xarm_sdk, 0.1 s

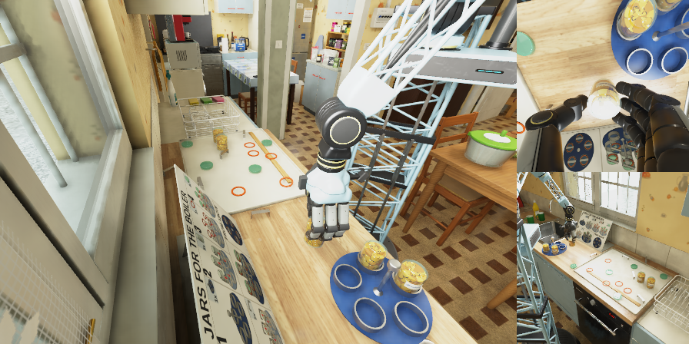R 661 -186 137, 1 2 -100, 83 55 1, 52, tips 0 -37 176, 30 30 177, 0 39 179, -30 29 177. Camera 1113 -154 589, -75 -34 -57, -43 90 2
arm.set_servo_cartesian([661.4, -186.4, 136.8, 179.1, -0.5, 123.6])
arm.set_gripper_position(293)
arm.move_thumb(0.0, -36.6, 176.2)
arm.move_index(30.3, 29.8, 177.1)
arm.move_middle(0.0, 39.1, 178.5)
arm.move_ring(-30.3, 28.7, 177.0)

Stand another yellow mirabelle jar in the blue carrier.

arm.set_servo_cartesian([682.6, -128.9, 133.7, 178.5, -0.7, 123.6])
arm.set_gripper_position(208)
arm.move_thumb(0.0, -29.8, 174.8)
arm.move_index(30.3, 29.4, 177.0)
arm.move_middle(0.0, 26.8, 175.8)
arm.move_ring(-30.3, 28.5, 177.0)
